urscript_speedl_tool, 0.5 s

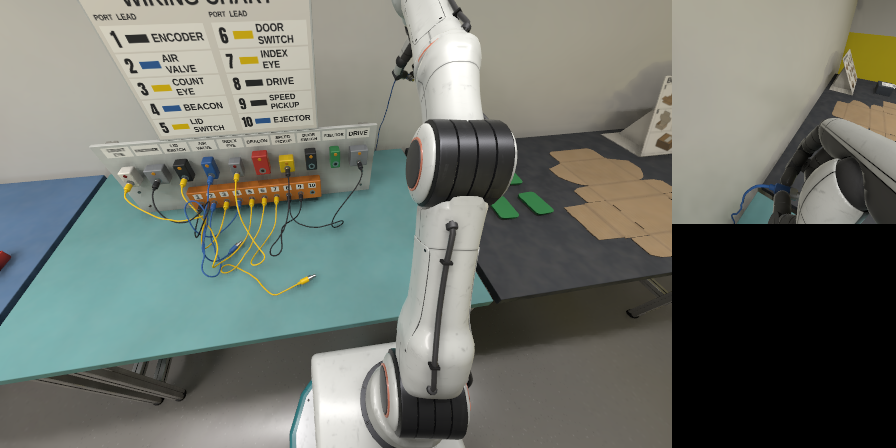R 214 271 821, -22 86 45, 94 7 34, 0, tips 25 51 154, 26 81 157, 10 64 88, -14 61 79, -31 59 72. Base. Head -8 49. Camera 1451, 0 75 66, 100 0 0

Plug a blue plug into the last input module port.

speedl(in_tool([0.010, -0.002, -0.016, 0.00, 0.00, 0.00]), a=5)
rq_move(255)
set_thumb([0.000, 0.000, 0.000])
set_index([0.000, 0.000, 0.000])
set_middle([0.000, 0.000, 0.000])
set_ring([0.000, 0.000, 0.000])
set_little([0.000, 0.000, 0.000])
set_base([0.000, 0.000, 0.000])
set_head([0.00, 0.00])
